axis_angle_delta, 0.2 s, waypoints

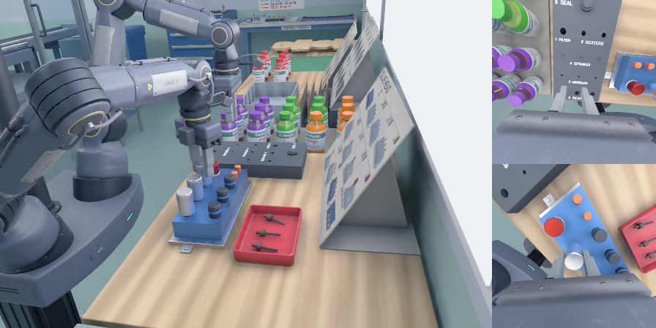R 399 69 59, 0 0 -100, 87 -50 0, 33. L 409 309 107, 0 0 -100, 0 -100 0, 28. Base. Camera 720 -724 475, -23 87 -44, 97 23 -7

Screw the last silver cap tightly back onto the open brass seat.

right position: 0.0 0.0 -0.1; rotation: -0.26 0.66 -0.71 0.1; gripper: 0.0
left position: 0.0 0.0 0.0
base: 0.0 0.0 0.0
